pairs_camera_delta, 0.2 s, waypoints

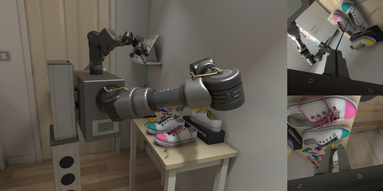R 189 68 942, -33 64 69, -87 8 -49, 12. L 8 -235 1257, 25 80 -54, 72 22 66, 2. Base. Camera 507, 4 -97 -25

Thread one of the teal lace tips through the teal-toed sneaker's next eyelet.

R: position x=+0 y=+0 z=+0 | L: position x=-16 y=-65 z=+20 rotation rx=-4.6 ry=+13.8 rz=-14.1 grip=-2 | base forward=+0 left=+0 turn_left=+0.0
